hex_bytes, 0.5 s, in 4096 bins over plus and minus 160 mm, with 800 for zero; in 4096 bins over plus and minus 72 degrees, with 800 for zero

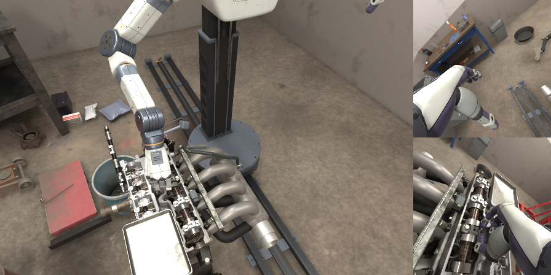R -139 737 475, -1 100 1, 23 1 -97, 4, tips 17 32 106, 20 59 108, 7 43 64, -9 41 57, -22 40 53. L 363 216 507, 0 100 0, -44 0 90, 96, tips 15 12 123, 21 -106 124, 4 -106 125, -13 -107 122, -28 -104 102. Base. Camera 1474, -1 74 68, 100 1 0

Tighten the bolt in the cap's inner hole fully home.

7F28108048027FF48CF4E8008008007F38178008008008617F57F582F8027FF82A800800800800800800000800800800800800800800800800800800800800800800800800800
